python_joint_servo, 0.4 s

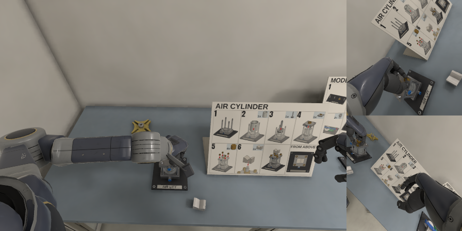R joints 80 69 -55 116 85 -92 -2, 402 -293 290, 0 0 -100, 87 50 0, 34, tips 15 22 125, 23 71 125, 6 71 125, -10 41 66, -21 39 60. L joints 49 67 -101 122 34 -72 57, 414 87 128, 0 1 -100, -93 36 0, 1, tips 16 -35 124, 16 -58 125, 6 -44 68, -10 -40 60, -21 -40 55. Torso joints 653. Base. Head 15 45. Camera 112 20 667, 68 18 -71, 26 -97 0
right.servo_j([1.392, 1.208, -0.968, 2.020, 1.486, -1.612, -0.038])
right.gripper.move(0.034)
right.move_thumb(0.015, 0.022, 0.125)
right.move_index(0.023, 0.071, 0.125)
right.move_middle(0.006, 0.071, 0.125)
right.move_ring(-0.010, 0.041, 0.066)
right.move_little(-0.021, 0.039, 0.060)
left.servo_j([0.861, 1.164, -1.761, 2.127, 0.594, -1.258, 0.990])
left.gripper.move(0.001)
left.move_thumb(0.016, -0.035, 0.124)
left.move_index(0.016, -0.058, 0.125)
left.move_middle(0.006, -0.044, 0.068)
left.move_ring(-0.010, -0.040, 0.060)
left.move_little(-0.021, -0.040, 0.055)
torso.move(0.653)
base.move(0.000, 0.000, 0.000)
head.move(0.263, 0.787)

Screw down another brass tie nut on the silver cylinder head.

right.servo_j([1.390, 1.210, -0.967, 2.020, 1.485, -1.612, -0.035])
right.move_ring(-0.010, 0.041, 0.065)
left.servo_j([0.889, 1.176, -1.765, 2.121, 0.630, -1.199, 0.923])
left.gripper.move(0.000)
left.move_thumb(0.018, -0.051, 0.118)
left.move_index(0.019, -0.043, 0.118)
left.move_middle(0.006, -0.044, 0.064)
left.move_ring(-0.010, -0.041, 0.057)
left.move_little(-0.021, -0.041, 0.051)
head.move(0.263, 0.784)
